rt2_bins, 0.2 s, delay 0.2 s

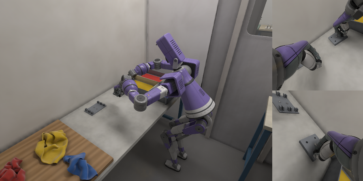R 625 132 839, 0 0 -100, 92 39 0, 11, tips 15 33 124, 21 61 126, 4 58 125, -13 52 122. L 503 323 931, -1 0 -100, -100 4 1, 11, tips 14 -34 124, 21 -60 125, 4 -59 126, -13 -54 122. Base. Camera -372 1278 1760, 50 -69 -52, -82 -57 -2

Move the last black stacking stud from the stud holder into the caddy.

0 127 128 139 128 128 128 255 128 129 127 128 127 128 128 128 128 128 128 128 128 128 128 128 128 128 255 128 128 128 128 128 128 128 128 128 128 128 128 128 128 128
